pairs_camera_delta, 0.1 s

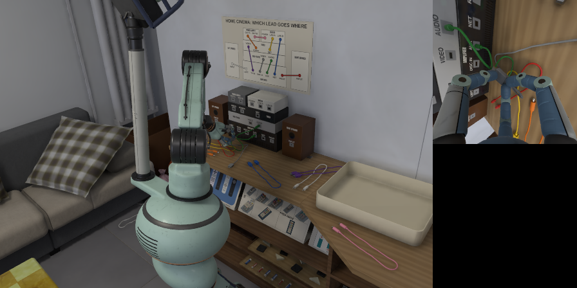R 70 -23 1889, 63 41 66, -65 74 16, 12, tips 0 -23 145, 8 6 136, -7 6 136. Base. Camera 923, -7 -89 -45

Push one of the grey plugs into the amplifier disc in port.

position x=+15 y=-4 z=+24 rotation rx=-3.2 ry=-7.0 rz=-8.9 grip=-12 thumb thumb_x=+0 thumb_y=+18 thumb_z=-10 index index_x=-10 index_y=-8 index_z=-7 middle middle_x=+10 middle_y=-7 middle_z=-8 | base forward=+0 left=+0 turn_left=+0.0
